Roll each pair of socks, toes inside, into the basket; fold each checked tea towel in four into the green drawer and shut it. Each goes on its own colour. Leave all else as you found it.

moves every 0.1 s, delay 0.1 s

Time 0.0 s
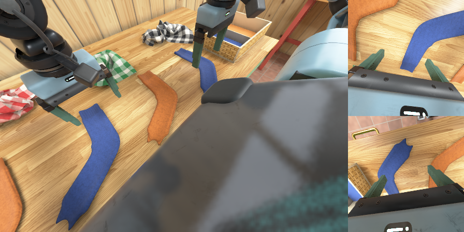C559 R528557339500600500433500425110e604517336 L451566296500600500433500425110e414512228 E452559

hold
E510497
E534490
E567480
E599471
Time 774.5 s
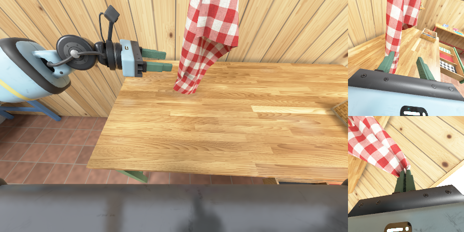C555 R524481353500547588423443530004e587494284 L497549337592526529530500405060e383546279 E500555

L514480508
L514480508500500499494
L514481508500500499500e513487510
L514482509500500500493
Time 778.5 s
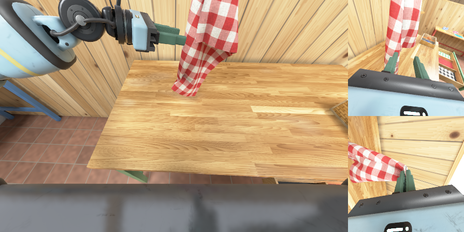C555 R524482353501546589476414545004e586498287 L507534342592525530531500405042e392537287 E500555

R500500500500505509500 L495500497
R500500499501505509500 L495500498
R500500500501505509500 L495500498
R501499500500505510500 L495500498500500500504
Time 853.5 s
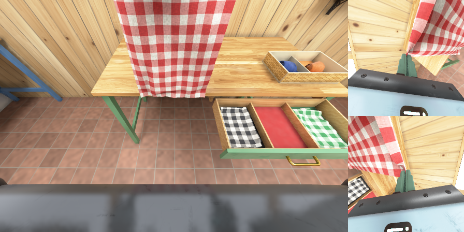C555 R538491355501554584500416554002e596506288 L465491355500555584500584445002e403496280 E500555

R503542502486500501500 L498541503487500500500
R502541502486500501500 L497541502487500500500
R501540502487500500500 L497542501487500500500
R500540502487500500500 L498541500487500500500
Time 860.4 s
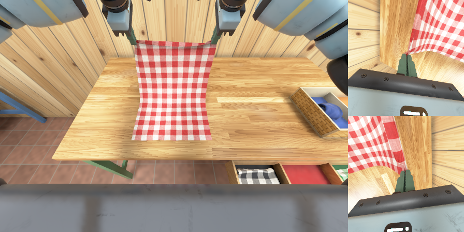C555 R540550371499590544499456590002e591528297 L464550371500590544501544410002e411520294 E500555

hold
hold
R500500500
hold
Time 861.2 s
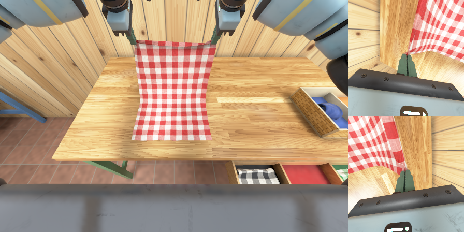C555 R539550371499590544499456590002e591528297 L464550371500590544501544410002e411520294 E500555

hold
hold
hold
hold
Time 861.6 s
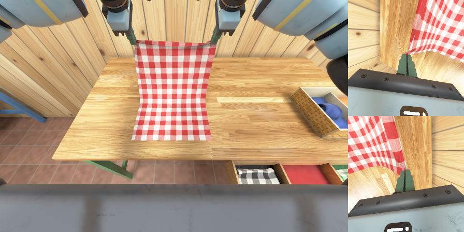C555 R539550371499590544499456590002e591528297 L464550370500590544501544410002e411520294 E500555

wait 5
R499511500499501499500 L497510501499500500500
R497521499498501499500 L495520502498500500500
R495524498498500500500 L495523501498500501500
R496520496498500500500 L496520497498500501500
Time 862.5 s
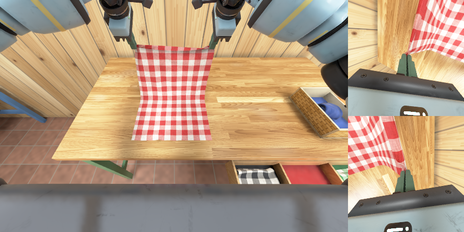C555 R538556371500590543500457590002e591530297 L463555371500591542500542409002e410522294 E500555

R498516489497501500500 L497516489497500500500
R499513483497501500500 L497513483497500500500
R499510479497500500500 L498510479497500500500
R500508476496500500500 L499509478496500500500
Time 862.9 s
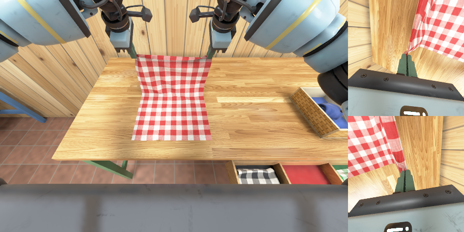C555 R537562366500592540501460592002e593534297 L462562366500592539500539408002e406525294 E500555

R500508475496500500500 L499508477496500500500
R500508475496500499500 L499508478497500500500
R500510476 L499510478497500500500
R501511478498500500500 L498513477497500500500
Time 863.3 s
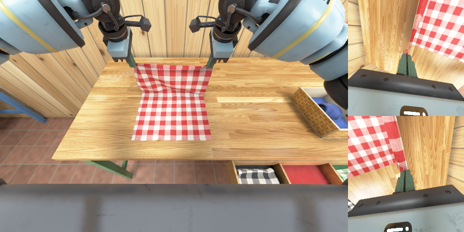C555 R537566355500594535500465594002e597536295 L462565356500594535500535406002e401527292 E500555

R501513479497500500500 L499514477497500500500
R501514479497500500500 L499514478
R501514479497500500500 L499514479498500501500e491502495
R501514479 L499514479497500501500
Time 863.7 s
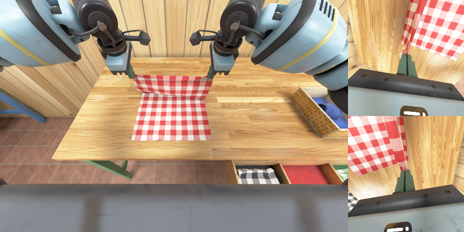C555 R537571346500595532500468595002e602539293 L461571346500595532500532405002e396529289 E500555

R501514479498501499500 L500514479
R501514479497500499500 L500515479498500500500
R501514480 L501515479498500500500
R502515480498500500500 L501515479497500500500
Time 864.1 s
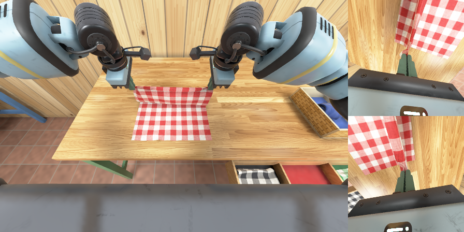C555 R537577337500596529500471596002e605543291 L462578337500595530500530405002e393531287 E500555

R502517481498501500500 L501516479
R500518482498500500500 L500518480
R499518483498500500500 L499518482499500501500
R500518483 L499518483498500500500
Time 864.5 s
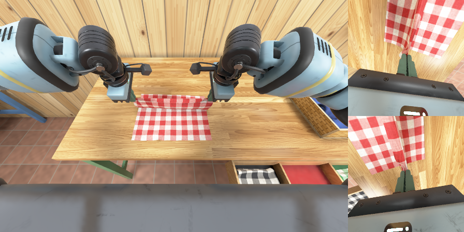C555 R537585329500596527500473596002e608547289 L462585328500596528500528404002e390535286 E500555

R500517484499500499500 L500517484498500500500
R500518483498500499500 L500517483
R500518482 L499518482499500500500e496505497
R501518482499500500500 L499517483499500500500
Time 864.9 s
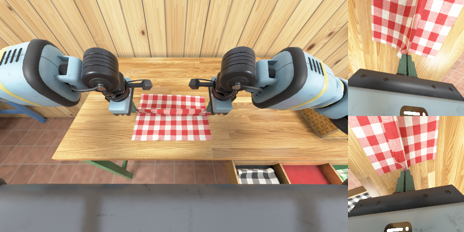C555 R537592321501597525500475597002e610551287 L462592321500597526500526403002e388538285 E500555

R500518482 L499517483
R500518483499500500500 L500519483499500500500
R500519483 L500520483
R499518484 L500517485
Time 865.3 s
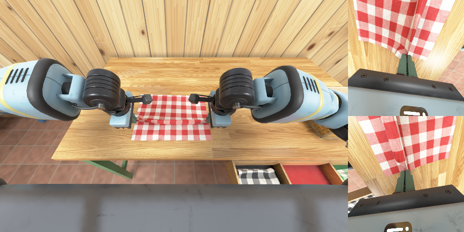C555 R537600314500597525500475597002e612555285 L462600313500597525500525403002e387541283 E500555

R499511490 L500510491
hold
hold
hold
R501502501e501497500 L500502499
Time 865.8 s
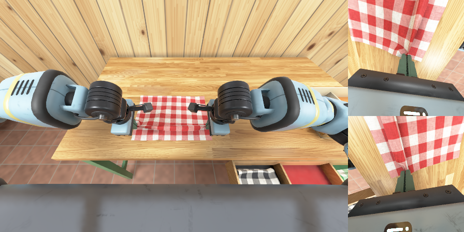C555 R537604310500597525500475597002e613558284 L462604310500597525500525403002e386544283 E500555

R502505501499500500500 L500505498499499500500
R501506500 L500507498498500500500
R500507500498500500500 L499506499498500501500
R500506500 L499506498
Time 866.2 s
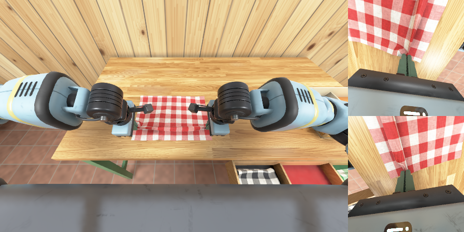C555 R537606310500597524500476597002e613558284 L462606310500597523500523403002e386545283 E500555

R500506500499500500500 L500506498499500500500
R500506500499500500500 L500506497498500500500
R500506501 L499506498
R500504501499500500500 L500504499499500500500
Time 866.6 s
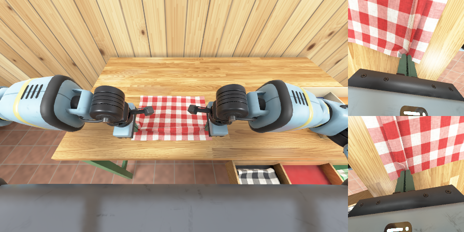C555 R537608310500598522500478598002e613559284 L462608309499598521500521402002e387546283 E500555

hold
L500500499
hold
R501498500 L499498501
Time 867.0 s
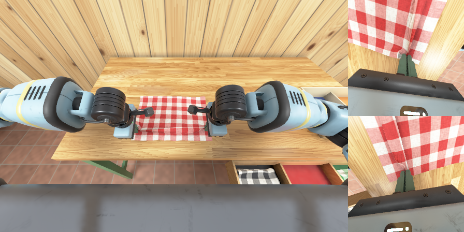C555 R537609311500598521500479598002e613560284 L462609308500598521500521402002e387547283 E500555

R501490504501499499500 L499489506501500500500
R501480509502499499500 L499479511502499500500
R501476512 L499476515503499500500e501484501
R501476513502500500500 L500477517
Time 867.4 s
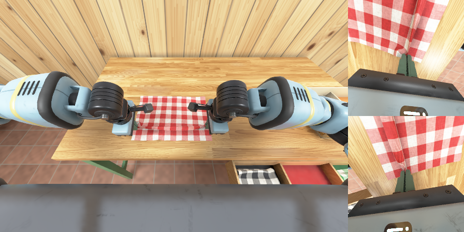C555 R537605312500597523499477597002e612558284 L462604311500598522501522402002e386545283 E500555

R501476516 L500478518502500500500
R501477518501500499500 L500478517
R500478519502500499500 L499478518502500501500
R499479518502500500500 L499478519
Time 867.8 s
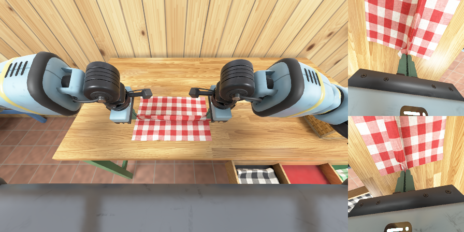C555 R537595319500597525499475597002e611553287 L462595318500597525501525403002e387540284 E500555

R500480519 L499479518501500500500
R500480520502500500500 L499478519502500500500
R500480520 L500480519
R500481520502500499500 L500480520502500500500
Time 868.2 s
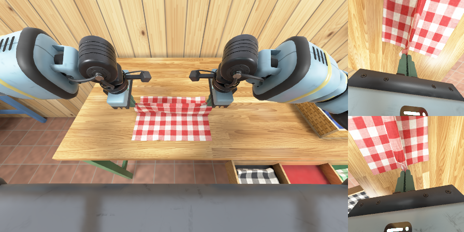C555 R537586328499596527499473596002e609548289 L461586327500596527501527404002e389536285 E500555

R499481521 L501480521
R499481521502500500500 L500480522502500500500
R500481521 L501480523
R500481520502500500500 L501481522502500500500
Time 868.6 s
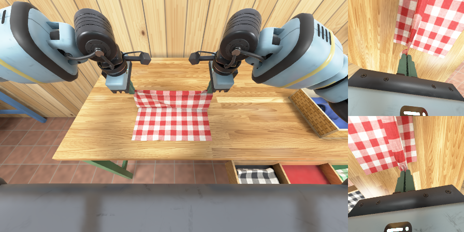C555 R537578337500595530499470595002e606544291 L462577336500596530501530404002e392532287 E500555

R500480520 L501482523e509489505
R500480520502500500500 L501483523502500500500
R500482520502500500500 L500483522502500500500
R500484520502500500500 L499482519502500500500
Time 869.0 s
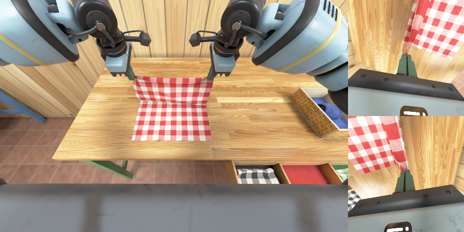C555 R537569345500595532499468595002e602539293 L462569346500595531501531405002e397528289 E500555

R500490514 L498489512
R501497506 L499497505
R500507495 L500506495
R500514486499500500500 L500513486499499501500
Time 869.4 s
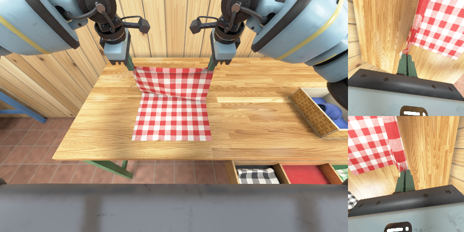C555 R537565351500594533499467594002e599536294 L462564351500594533501533406002e399526290 E500555

R500518481498499500500 L499518481
R501519480 L500520480498500500500
R500521480498500500500 L500520479
R500521480497500500500 L501519479498500500500
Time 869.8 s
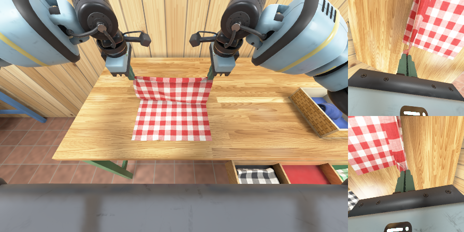C555 R537572344499595532498468595002e603541293 L462571344499595532501532405002e396529289 E500555

R500520479 L501520479498499500500
R501520479498500500500 L501520480498499500500
R501520480 L500521480497500500500
R500520481498499499500 L499522479e493507496
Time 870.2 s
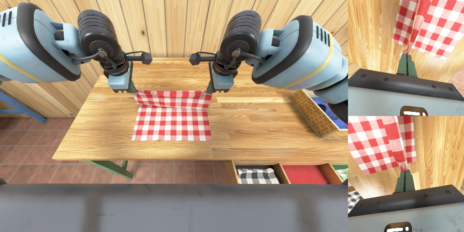C555 R537581335499596529498471596002e607546290 L462580335499596530502530405002e392533287 E500555

R500521481497499499500e506507496 L500522479498500500500e494506496
R499521480497500500500 L501521479498499500500
R499520481 L501520480498499500500
R499522482498500500500 L500520480498500500500
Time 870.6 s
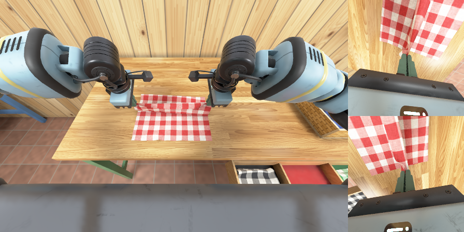C555 R537589327500596526497474596002e609549289 L462589326499596527502527404002e390536286 E500555

R499520483498499500500 L500519480498500500500
R499520483 L500520481
R500522483 L500522482
R501523485499500500500 L500522484499500500500
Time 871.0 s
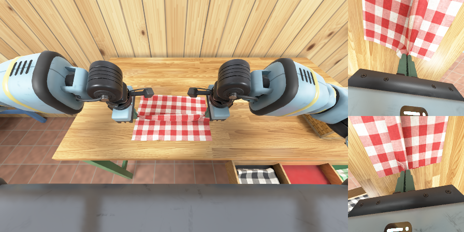C555 R536599319499597524496476597002e611554287 L462598317499597524503525403002e388541285 E500555

R502525489498500500500 L500524488497500499500
R501524493497500500500 L500524493496500499500
R501516497497500500500 L500515497
L500505499
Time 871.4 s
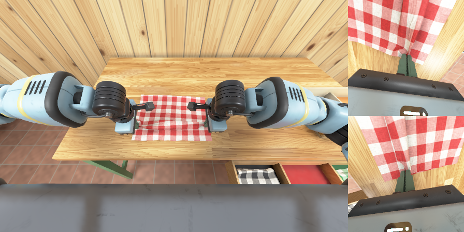C555 R537609314499598522497478597002e612560284 L462608312500598521503521402002e388547284 E500555

hold
R500500500
hold
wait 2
R500501499
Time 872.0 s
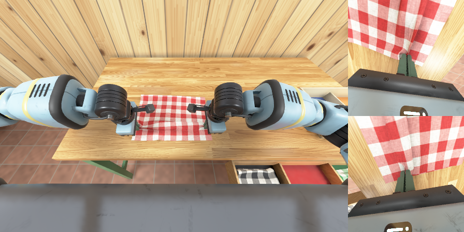C555 R537610314499598521497479598002e612561284 L462609312500598521503521402002e388547284 E500555

hold
hold
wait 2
R500499496 L501500499
R500499491
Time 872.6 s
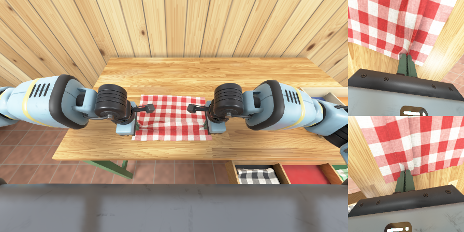C555 R537611314499598521496479598002e612561284 L462609312500598521503521402002e388547284 E500555

R500499489 L500500498
R500499490500500500514 L499500498500500500515
R500499492500500500506 L499500497500500500506
R500499494 L500501497500500500512
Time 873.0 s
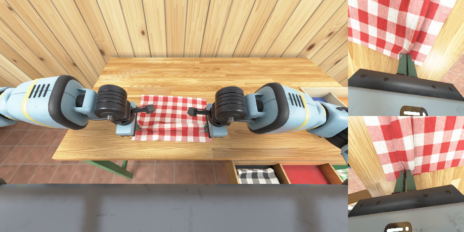C555 R537610309499598521497479598013e613561283 L462609311500598521503521402002e388547284 E500555

R501500495500500500505 L500500497e501496501
R501500496500500500517 L500500497500500500512
R501499497 L500500497
R501498498500500500504 L499500497500500500505
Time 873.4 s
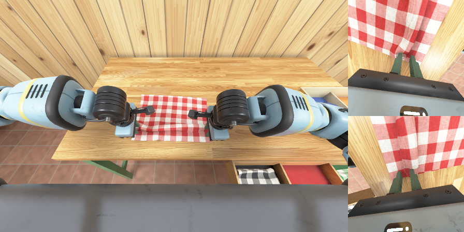C555 R537610307499598521496479598023e613561283 L462609310500598521503521402022e387546284 E500555

R503497498 L498497498
R505494498 L497493498
R506490499 L495489498
R507487499e506489499 L494487499
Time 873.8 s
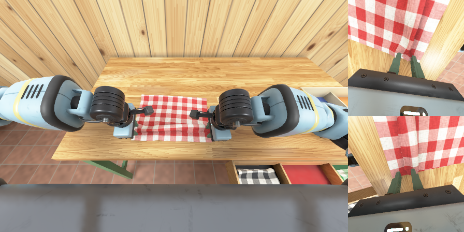C555 R538608306499598521497479598027e615560282 L461608309500598521503521402027e386545283 E500555

R507485500499498499500e506487499 L494485498500501501500
R506483502499496499505 L494483497500504501504
R504480506499492498500 L495480499500508502500
R504478510499488497500 L495478500501511503500
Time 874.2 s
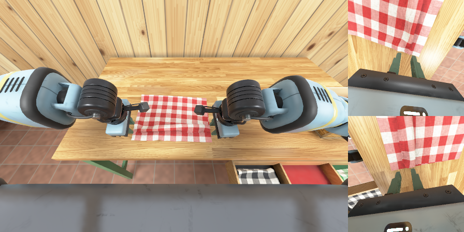C555 R541602306499598521493479598032e617555282 L459601308499598521500521402031e384542281 E500555

R504477511499486497500 L495477499501513503500
R505476511499486497504 L494477498501513503503
R505476511499486497500 L494477498501513503500
R504478511499488497500 L495480499501512503500
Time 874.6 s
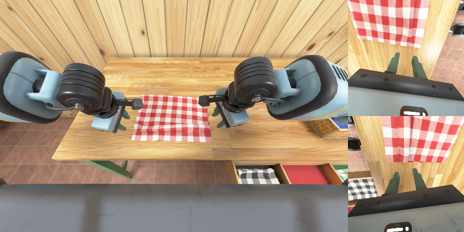C555 R543592311500598519473482595036e617549283 L457591307499597523481522404034e381537279 E500555

R502486507499493498500 L497488499501508502500
hold
R500500500500499500500 L500500500
hold
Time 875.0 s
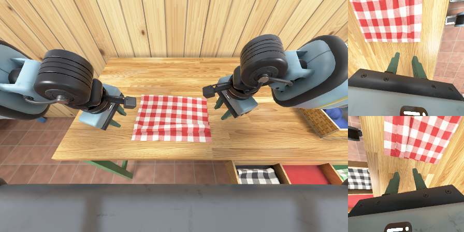C555 R544585314500598518462484591036e617546283 L455586307499597524469523408034e380534277 E500555

hold
R498504500499494499500 L501503500498507501500
R496507499498488498500 L502507500497514502500e501500501
R494508498498485498500e497501502 L503508501497516502500e501500501
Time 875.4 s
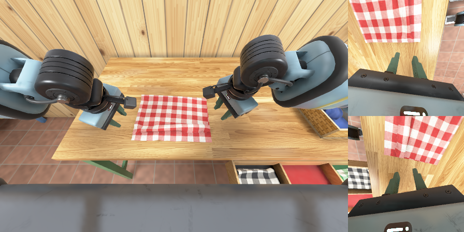C555 R544586314500598517458484589036e617546284 L455586307500597523465522409034e380534277 E500555

R495507498498484498500 L503507501497516502500
R495507498498485499500 L503507500497517502500
R494509497497485499500 L503510499496517503500
R494507498498485498500 L503509500497516503500
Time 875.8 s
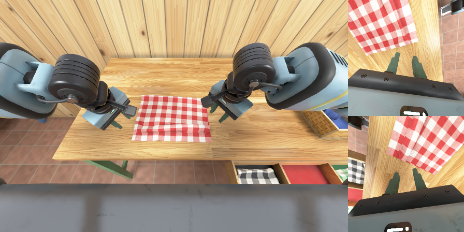C555 R542590313499599514439488578036e615548285 L457590307502598518443516419034e381536278 E500555

R495507498498485498500 L503508500497516503500
R495508498498485498500 L503507501497517502500
R495509498498485498504 L504508501497517502500
R494508498498485498500 L504509500497516503500
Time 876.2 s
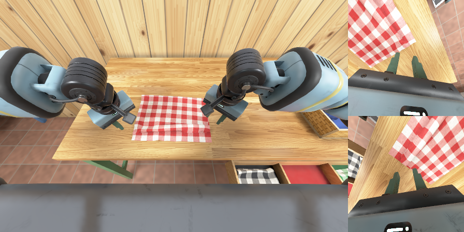C555 R539593312499599510422493562036e613549286 L458594307502599513424510436034e383537280 E500555

R494508498498485498500 L503509500497516503500
R495509497497485499500 L503509500497517502500e505500504
R495510498497485499500 L503509500497516501500
R495510498498485500500 L504509501497516501500
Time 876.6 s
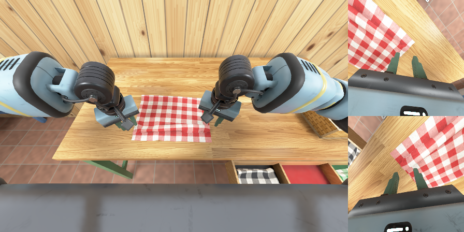C555 R537597311500600507410497543040e611551287 L460598307500600508410504457034e385539282 E500555

R495511498498485500500 L504511501497517501500
R497512497498485499500 L504511501497517500500
R497512497498485499500 L504511500497516500500
R496512497498485500500 L504511500497517501500
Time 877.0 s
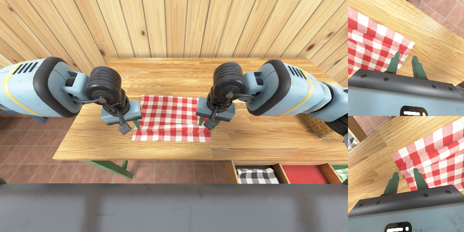C555 R535602310500600503402499521040e609553288 L461603308501600503402502480034e387541284 E500555

R496512497498486500500 L504511501497516501500
R498508498498492500500 L503507501498509500500
R499502499499497500500 L501503500500503500500
hold
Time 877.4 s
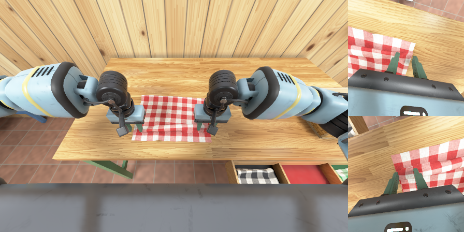C555 R533607309500600500400500502040e608555288 L463607308500600499400500501034e389543285 E500555

hold
hold
hold
R501503500e501506501 L500502501e499505501
R502505501 L500504502
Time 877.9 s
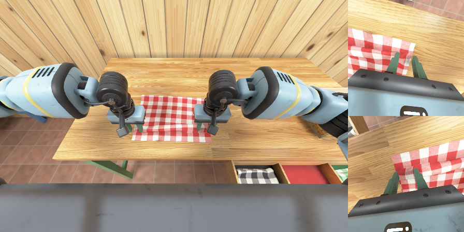C555 R533607309499600500400499502040e608555288 L463607308500600500400500502034e389543285 E500555

R502506501 L499505502
R500505501 L499503502
R500508500 L499507501
R500506501 L500506501
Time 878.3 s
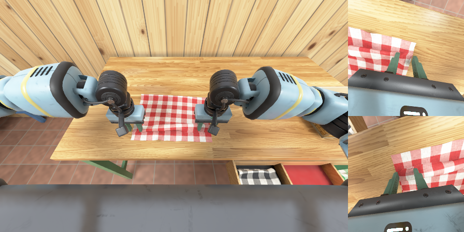C555 R534607309499600500400499502040e608555288 L463607308500600500400500502034e389543285 E500555

R500505502 L500506501
R500505502 L500505501
R500504501 L500503501
hold
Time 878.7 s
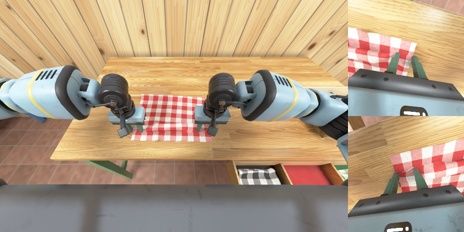C555 R534609309500600500400500502040e608556288 L463609308500600500400500501034e389544285 E500555

hold
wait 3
L500500499
hold
hold
